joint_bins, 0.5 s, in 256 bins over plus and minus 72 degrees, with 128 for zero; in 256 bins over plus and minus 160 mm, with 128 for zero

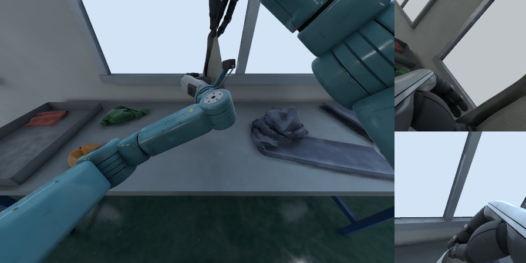R joints 126 0 -66 54 39 -101 89, 680 -53 443, 46 16 -87, 69 -68 24, 0, tips 15 43 125, 22 49 125, 5 48 124. L joints 83 -2 -64 90 -22 -100 153, 668 -14 316, 94 -34 -8, -34 -94 0, 20, tips 15 -29 124, 21 -64 125, 4 -64 125. Torso joints 204. Base. Head 0 40. Camera 198 0 466, 77 0 -64, 0 -100 0

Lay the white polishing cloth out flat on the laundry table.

128 128 128 128 128 128 128 0 128 128 128 128 128 128 128 128 128 124 130 126 130 125 127 130 55 128 128 128 128 128 128 128 128 128 128 128 128 128 128 128
